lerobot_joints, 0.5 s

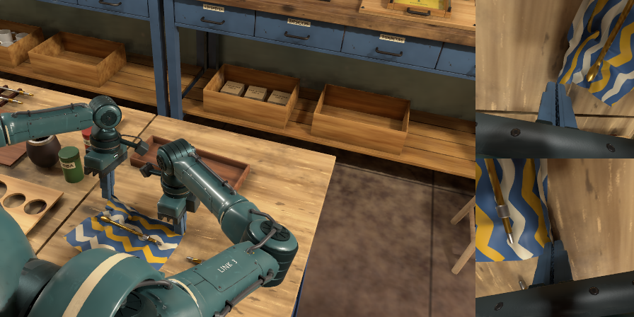R joints 65 21 -77 79 66 -89 -34, 502 -82 16, 0 0 -100, 100 0 0, 2. L joints 71 18 -79 60 80 -94 -48, 530 120 32, -20 0 -98, -98 -1 20, 2. Torso joints 387. Base. Camera -148 -415 816, 74 23 -63, 33 -94 4
{"right_j1.pos": 64.9, "right_j2.pos": 20.8, "right_j3.pos": -77.5, "right_j4.pos": 79.3, "right_j5.pos": 66.4, "right_j6.pos": -88.5, "right_j7.pos": -33.7, "right_grip.pos": 2, "left_j1.pos": 71.1, "left_j2.pos": 17.8, "left_j3.pos": -79.4, "left_j4.pos": 60.3, "left_j5.pos": 80.1, "left_j6.pos": -93.7, "left_j7.pos": -48.0, "left_grip.pos": 1, "t1.pos": 386.7, "forward.pos": 0.0, "left.pos": 0.0, "turn_left.pos": 0.0}

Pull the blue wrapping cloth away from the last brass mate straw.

{"right_j1.pos": 65.2, "right_j2.pos": 20.6, "right_j3.pos": -77.3, "right_j4.pos": 78.3, "right_j5.pos": 66.6, "right_j6.pos": -88.5, "right_j7.pos": -34.7, "right_grip.pos": 3, "left_j1.pos": 71.5, "left_j2.pos": 15.2, "left_j3.pos": -79.4, "left_j4.pos": 54.8, "left_j5.pos": 79.7, "left_j6.pos": -93.2, "left_j7.pos": -50.9, "left_grip.pos": 0, "t1.pos": 386.7, "forward.pos": 0.0, "left.pos": -0.2, "turn_left.pos": 0.0}
